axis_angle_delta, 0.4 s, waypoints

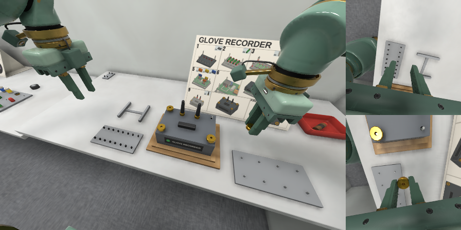R 485 -130 945, 0 0 -100, 99 11 0, 23. L 449 352 992, 0 0 -100, 100 0 0, 32. Base. Camera 237 22 1182, 68 19 -70, 27 -96 0

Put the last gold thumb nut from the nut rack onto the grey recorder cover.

right position: 3.1 5.8 0.3; rotation: 0.01 0.00 1.00 14.3; gripper: 1.9
left position: 0.0 0.0 0.0; rotation: -0.97 0.25 0.06 0.1
base: 0.0 0.0 0.0
